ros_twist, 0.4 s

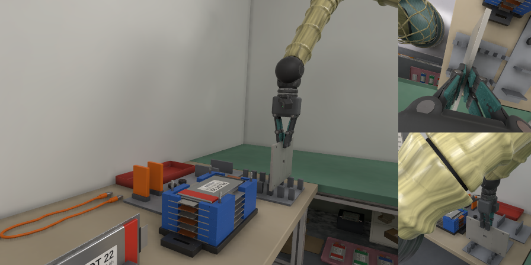R 563 -306 997, 1 0 -100, 96 -29 1, 8. Base. Camera 596 612 1130, 27 -96 -13, -96 -27 3

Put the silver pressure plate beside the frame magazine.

twist: {linear: {x: 0.000, y: 0.001, z: -0.006}, angular: {x: 0.00, y: 0.00, z: 0.00}}
gripper: {position: 0.000}
cmd_vel: {linear: {x: 0.000, y: 0.000}, angular: {z: 0.000}}
